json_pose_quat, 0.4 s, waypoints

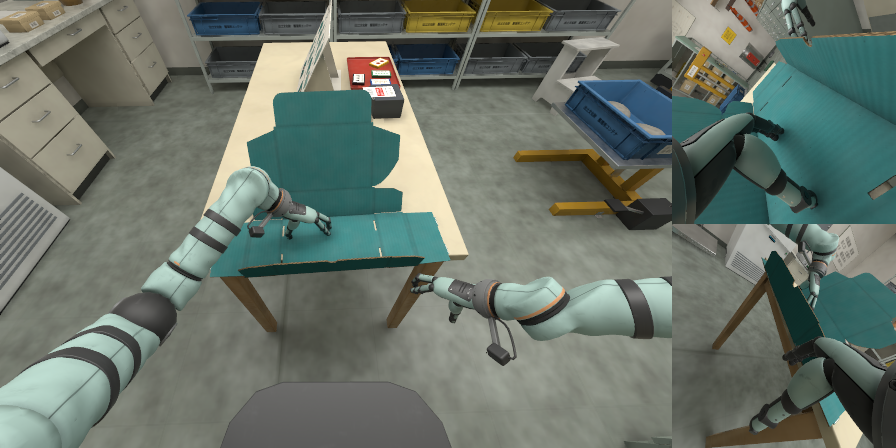R 337 -206 800, 6 7 -100, 68 73 9, 81, tips 13 -9 104, 18 85 106, 3 88 105. L 519 69 793, 1 -2 -100, -15 99 -3, 81, tips 13 8 102, 18 -89 104, 3 -89 105. Base. Head 0 45. Camera 150 -2 1335, 59 0 -80, 0 -100 0
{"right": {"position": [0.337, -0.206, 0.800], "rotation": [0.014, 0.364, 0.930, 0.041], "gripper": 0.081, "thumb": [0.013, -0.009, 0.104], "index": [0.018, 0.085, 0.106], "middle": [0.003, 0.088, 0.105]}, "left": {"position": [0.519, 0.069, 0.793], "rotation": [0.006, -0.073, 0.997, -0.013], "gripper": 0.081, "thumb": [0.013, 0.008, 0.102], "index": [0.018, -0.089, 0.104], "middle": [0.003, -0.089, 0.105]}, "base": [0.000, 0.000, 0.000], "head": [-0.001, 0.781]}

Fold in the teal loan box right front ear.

{"right": {"position": [0.339, -0.205, 0.799], "rotation": [0.013, 0.365, 0.930, 0.041], "thumb": [0.012, -0.009, 0.104], "index": [0.018, 0.087, 0.105], "middle": [0.003, 0.087, 0.105]}, "left": {"position": [0.518, 0.071, 0.784], "rotation": [0.000, -0.072, 0.997, -0.003], "gripper": 0.070, "thumb": [0.012, 0.006, 0.103], "middle": [0.005, -0.081, 0.107]}}
